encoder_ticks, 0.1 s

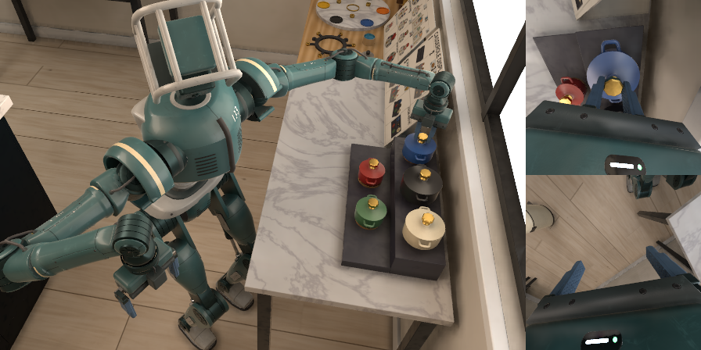R joints 54 93 -21 126 -68 115 -140, 275 -382 324, 0 0 -100, 0 100 0, 110. L joints 75 69 -67 63 81 -96 -87, 467 573 180, 0 0 -100, 98 18 0, 31. Torso joints 407. Base. Camera 737 -598 1216, -41 52 -75, 78 63 1
2660,3101,1805,3487,1274,3352,451,110,2906,2837,1291,2763,2970,953,1054,31,407,0,0,2048

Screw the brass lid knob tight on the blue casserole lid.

2660,3098,1807,3486,1273,3355,453,110,2900,2835,1295,2761,2969,956,747,1,407,0,0,2048
